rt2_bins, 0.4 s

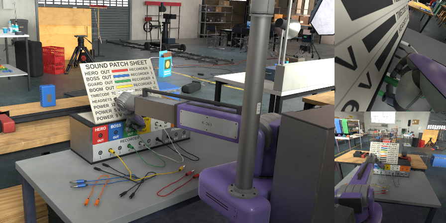R 810 112 130, 33 13 -94, 12 -99 -10, 0, tips 16 33 105, 18 62 105, 7 33 70, -8 29 64, -17 31 57. Base. Camera -753 900 751, 81 -52 -28, -53 -85 4

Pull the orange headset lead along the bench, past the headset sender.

0 127 128 129 128 128 128 231 129 126 127 127 130 128 127 130 138 127 129 136 127 129 138 128 128 128
